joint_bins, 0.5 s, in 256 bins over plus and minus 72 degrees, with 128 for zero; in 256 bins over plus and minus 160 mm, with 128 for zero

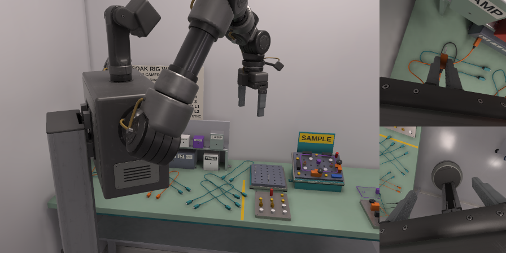R joints 153 -4 -135 101 -28 53 -160, 456 -28 559, 0 0 -100, 0 -100 0, 110. L joints 121 73 115 78 35 6 5, 70 827 172, 6 20 -98, 96 -28 0, 12. Torso joints 922. Base. Camera -119 -993 883, 33 88 -33, 94 -35 0

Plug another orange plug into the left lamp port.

128 128 128 128 128 128 128 255 124 135 140 105 126 144 114 0 128 128 128 128
